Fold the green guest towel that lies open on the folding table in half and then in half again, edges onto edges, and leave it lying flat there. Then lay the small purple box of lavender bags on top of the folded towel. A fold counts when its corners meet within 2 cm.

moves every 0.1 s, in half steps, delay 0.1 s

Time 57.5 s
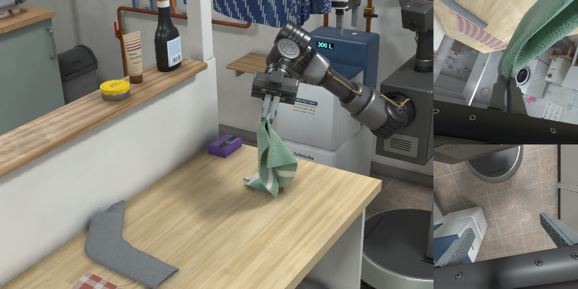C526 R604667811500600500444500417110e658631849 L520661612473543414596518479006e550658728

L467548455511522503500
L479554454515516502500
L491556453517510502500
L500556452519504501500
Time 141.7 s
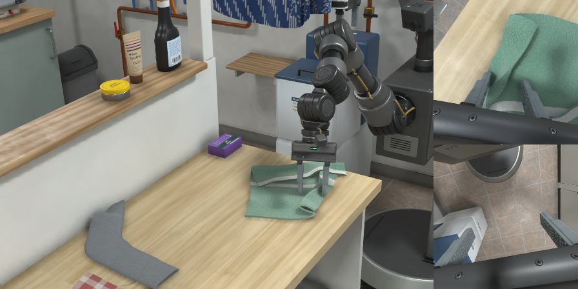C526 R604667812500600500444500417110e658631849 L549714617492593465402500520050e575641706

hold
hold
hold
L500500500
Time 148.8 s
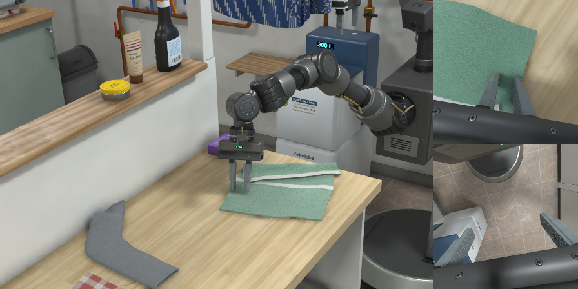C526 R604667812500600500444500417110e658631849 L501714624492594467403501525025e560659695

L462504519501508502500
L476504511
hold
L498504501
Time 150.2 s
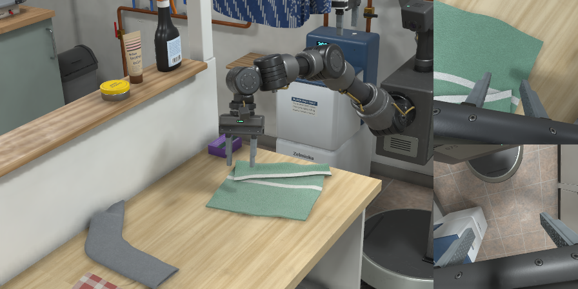C526 R604667812500600500444500417110e658631849 L506696628494595468402500519049e566652696

L589458521508476500505
L591474529508476500500
L583484531508480498503
L568490529508484498500
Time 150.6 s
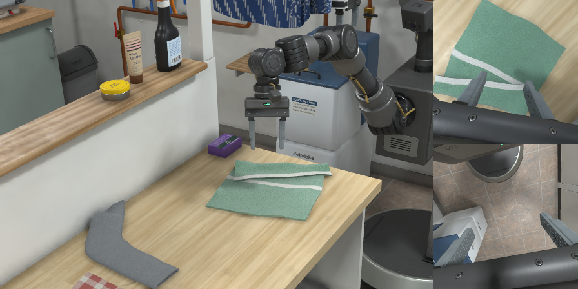C526 R604667812500600500444500417110e658631849 L524687632498596472400499503062e577640703

L545494519506488498500
L521498507
hold
L500502500
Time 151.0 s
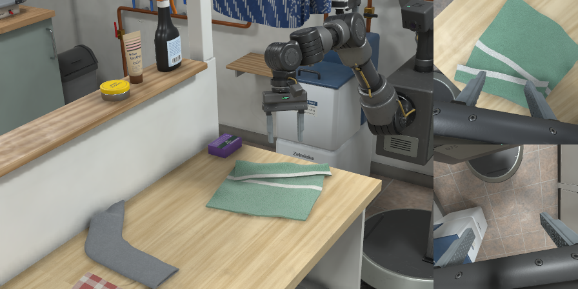C526 R604667812500600500444500417110e658631849 L534686636501597476400500494065e582636709

hold
L501502502
L499522504498502501500
L498546507496502499500
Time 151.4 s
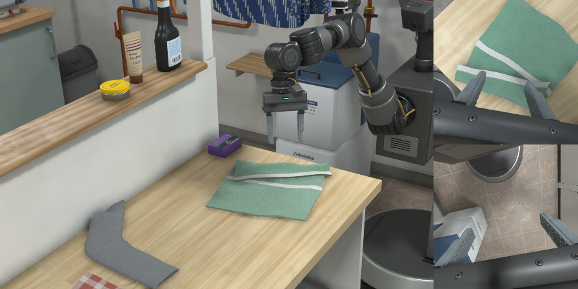C526 R604667812500600500444500417110e658631849 L534686637501597476400500494065e582636710

L498562507496502499500
L496568509496502499500
L498570509494502500500
L498568509494504502500
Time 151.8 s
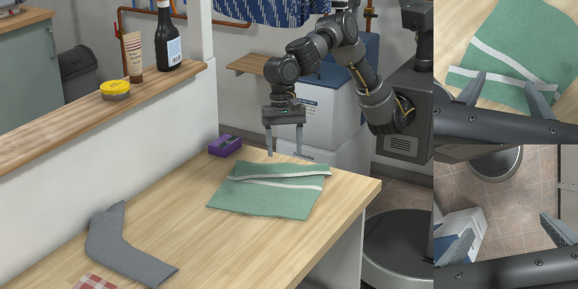C526 R604667812500600500444500417110e658631849 L533700638502596472400501496065e575637716

L498558509496504501500
L498546507496502501500
L499526502
hold
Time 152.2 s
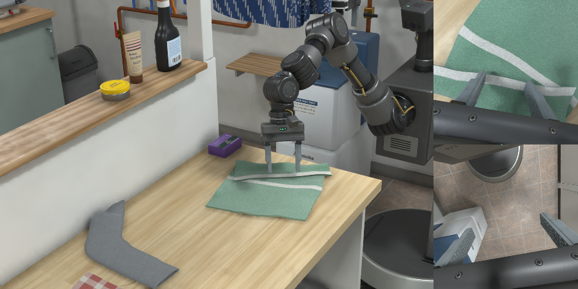C526 R604667812500600500444500417110e658631849 L533711639501595469400500498065e571640720

hold
hold
hold
hold
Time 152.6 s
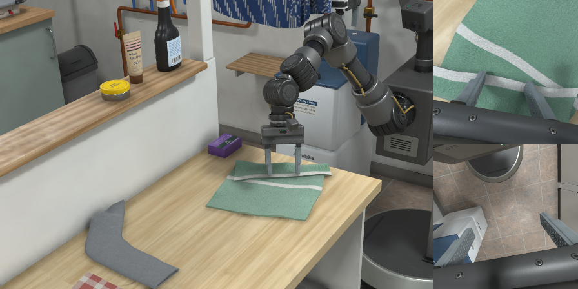C526 R604667812500600500444500417110e658631849 L533712639501595469400500498065e571640720

L500504500
L500510500
L500510500
L500506500499500498490
L500504500
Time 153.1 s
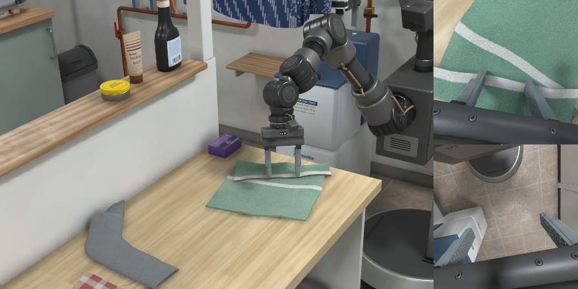C526 R604667812500600500444500417110e658631849 L533713639501595469400500498065e570640720

hold
L500504500500500500497
hold
hold
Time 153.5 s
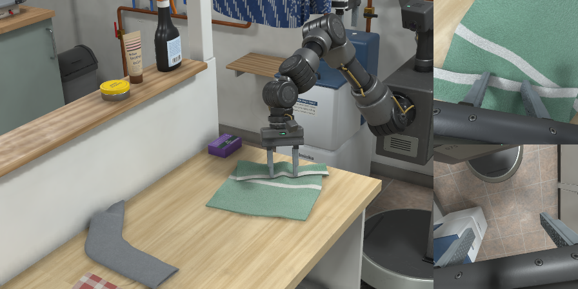C526 R604667812500600500444500417110e658631849 L533713639501595469400501498053e570640720

L500504500502500499490
hold
hold
L500502500
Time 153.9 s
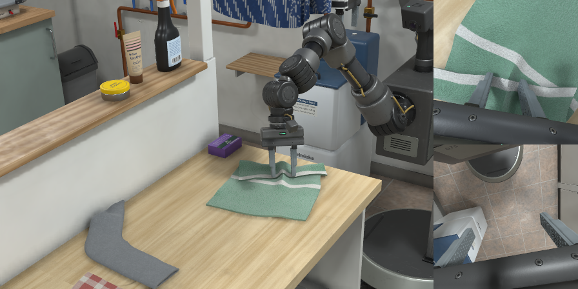C526 R604667812500600500444500417110e658631849 L533713640501595469400501498043e570640720

L500502500500500500490
L500504500
L500504500500500500497
hold
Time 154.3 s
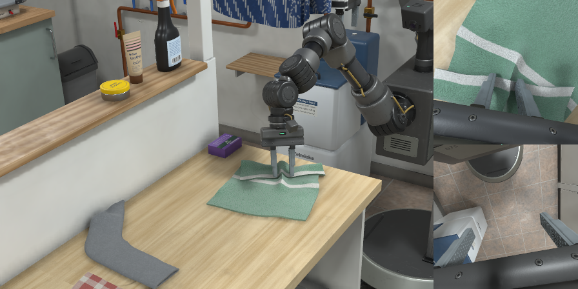C526 R604667812500600500444500417110e658631849 L533713640501595469400501498031e570640720

L499504498500500500490
hold
L500502500
hold
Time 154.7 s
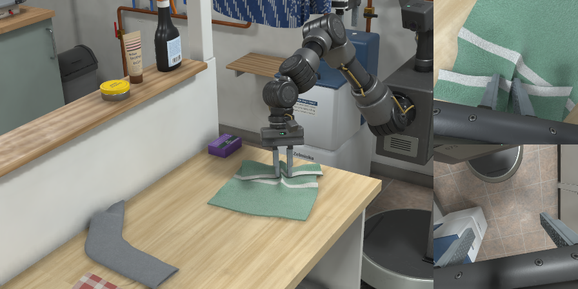C526 R604667812500600500444500417110e658631849 L533713640501595469400501498022e570640720

L500504500500500500490
hold
L500504500500500500492
L498504499502500499492
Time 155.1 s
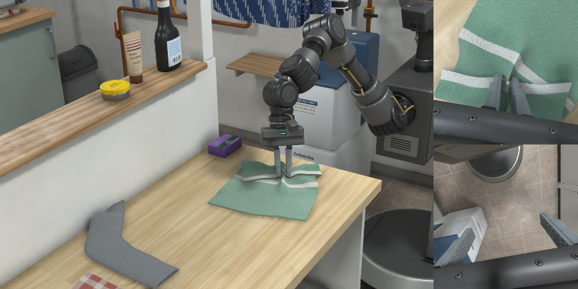C526 R604667812500600500444500417110e658631849 L533713640501595469400501498013e570640720

L498504499502500499494
L500504500501500502494
L500504500501500502494
hold
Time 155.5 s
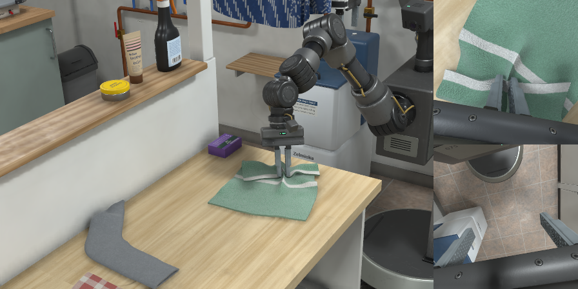C526 R604667812500600500444500417110e658631849 L533712639501595469400500498012e570640720

hold
L498506501500500500500
hold
hold
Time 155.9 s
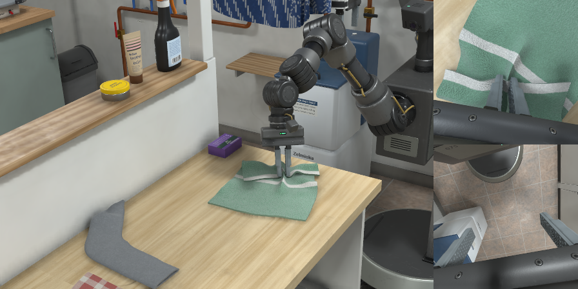C526 R604667812500600500444500417110e658631849 L533713639501595469400501498012e570640720

L500504500500500500510
hold
hold
hold
L500502500501500502509
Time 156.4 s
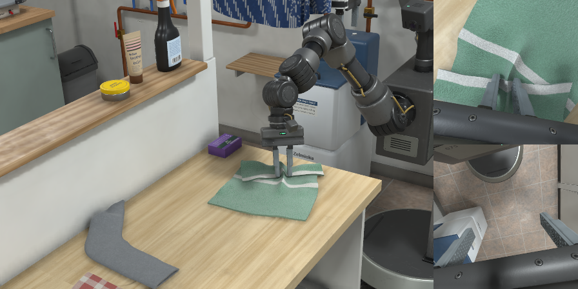C526 R604667812500600500444500417110e658631849 L533713640501595469400501498022e570640720

hold
hold
hold
L500502500500500500510
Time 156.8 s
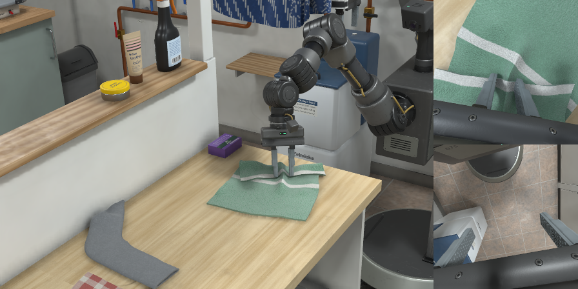C526 R604667812500600500444500417110e658631849 L533713640501595469400500498031e570640720

hold
hold
hold
L500504500500500500510
hold
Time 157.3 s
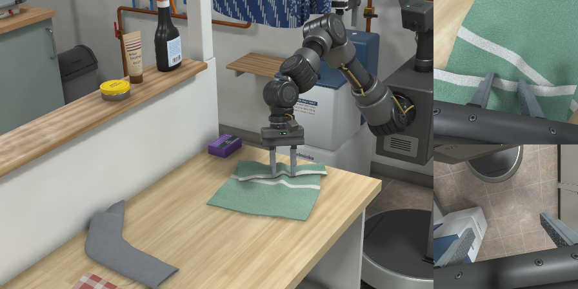C526 R604667812500600500444500417110e658631849 L533713640501595469400500498040e570640720

L498502499
hold
L500502500502500499510
L500504500
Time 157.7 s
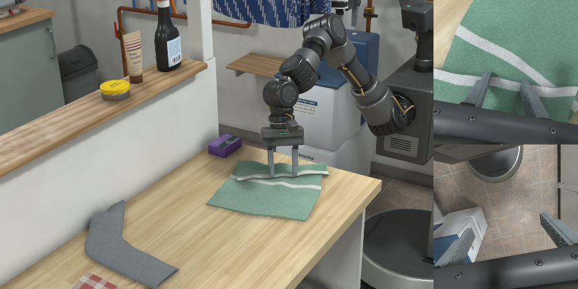C526 R604667812500600500444500417110e658631849 L533713639501595469400500498056e570640720

L500504500500500500500
L500502500
L500502500500500500510
hold
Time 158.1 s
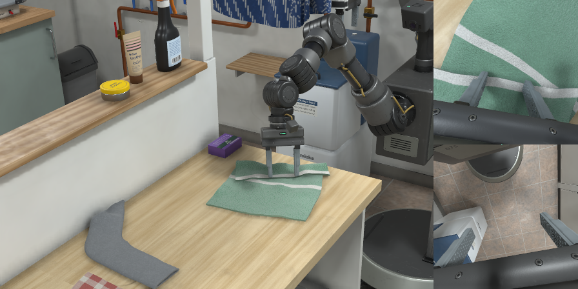C526 R604667812500600500444500417110e658631849 L533713640501595469400500498066e570640720

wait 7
L500500500
hold
hold
hold
hold
hold
hold
L500500500
L500498500
hold
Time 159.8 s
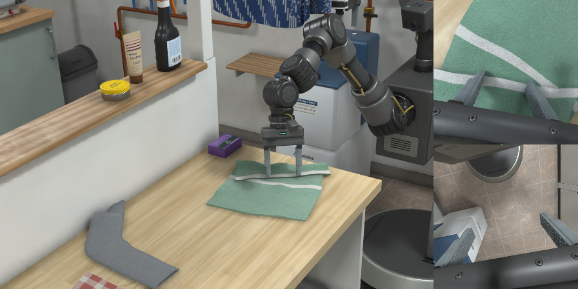C526 R604667812500600500444500417110e658631849 L533713640501595469400500498069e570640720

hold
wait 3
L500500500500500500490
hold
hold
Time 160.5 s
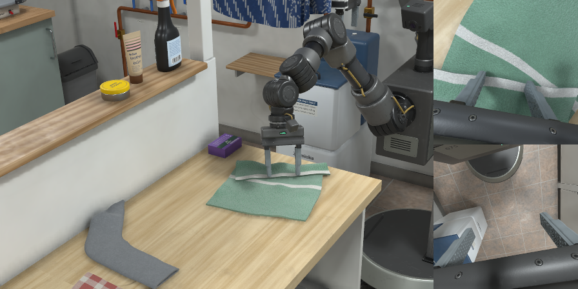C526 R604667812500600500444500417110e658631849 L533712640501595469400500498059e570640720

hold
L500500500500500500490
hold
hold
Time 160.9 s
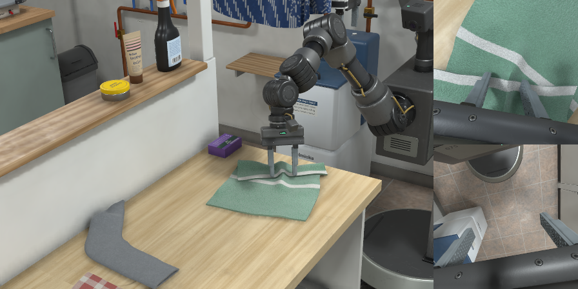C526 R604667812500600500444500417110e658631849 L533712640501595469400500498049e570640720

hold
L500500500500500500490
hold
hold
hold
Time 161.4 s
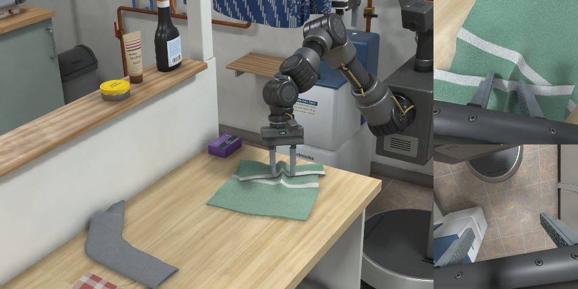C526 R604667812500600500444500417110e658631849 L533712640501595469400500498040e570640720

L500500500500500500490
hold
hold
hold
L500500500500500500490
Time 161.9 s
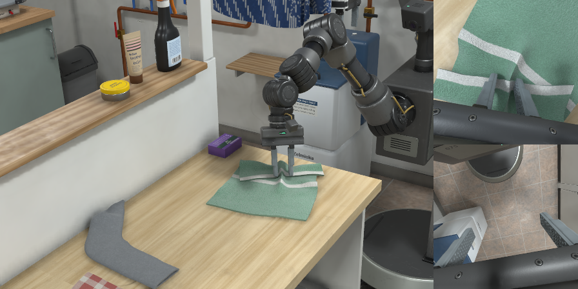C526 R604667812500600500444500417110e658631849 L533712640501595469400500498030e570640720

hold
hold
hold
L502500499500500500490
hold
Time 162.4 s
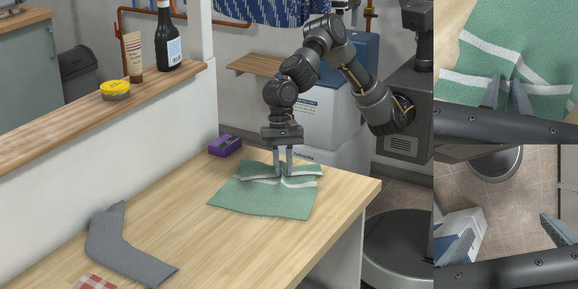C526 R604667812500600500444500417110e658631849 L533712639501595469400500498020e570640720

hold
hold
L500502500500500500493
L500502500500500500493
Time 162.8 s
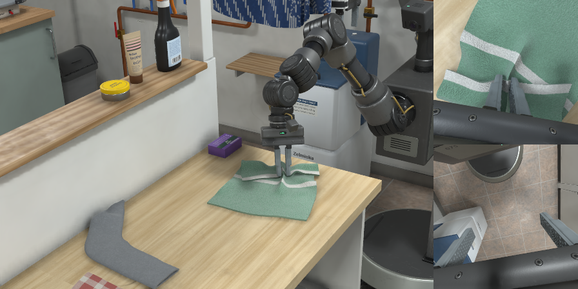C526 R604667812500600500444500417110e658631849 L533712639501595469400500498010e570640720

L500502500500500500495
L498502501500500500495
L498502501500500500495
hold
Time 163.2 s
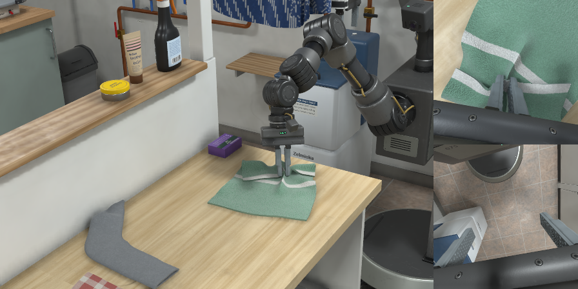C526 R604667812500600500444500417110e658631849 L533712639501595469400500498010e570640720

L500502500
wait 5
L500506500
L500506500500500500510
hold
L498502501
hold
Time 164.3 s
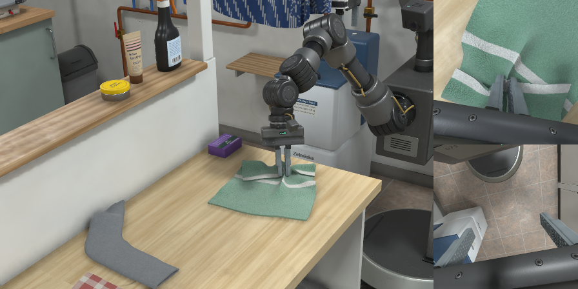C526 R604667812500600500444500417110e658631849 L533712640501595469400500497017e570640720

L500502500500500500510
hold
hold
hold
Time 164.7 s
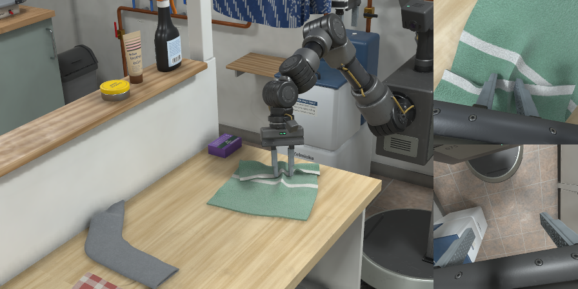C526 R604667812500600500444500417110e658631849 L533713640501595469400501497030e570640720

L500502500500500500511
hold
hold
hold
L500502500500500500510
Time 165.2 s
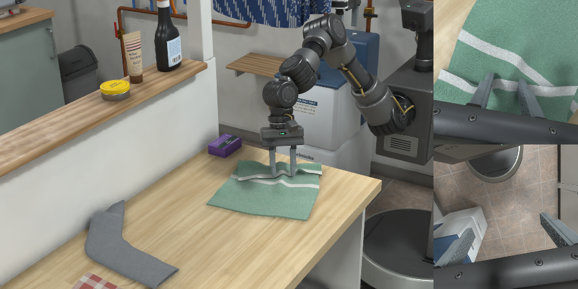C526 R604667812500600500444500417110e658631849 L533713640501595469400501497040e570640720

hold
hold
hold
L499502498500500500511
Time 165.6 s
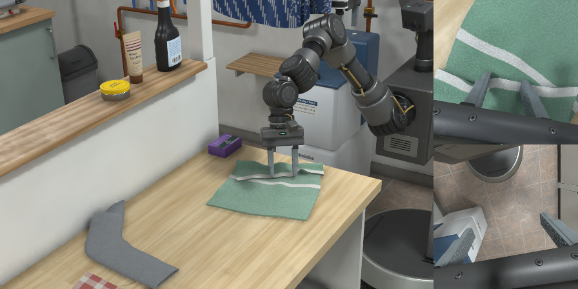C526 R604667812500600500444500417110e658631849 L533713640501595469400500497050e570640720

hold
hold
hold
L500504500500500500511
hold
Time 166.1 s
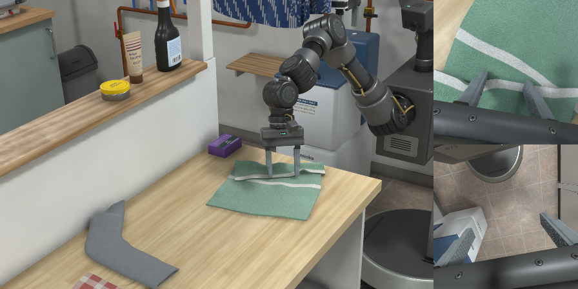C526 R604667812500600500444500417110e658631849 L533713639501595469400500497067e570640720

L500502500
hold
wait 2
L499480498500502500497
L505458496500502500490
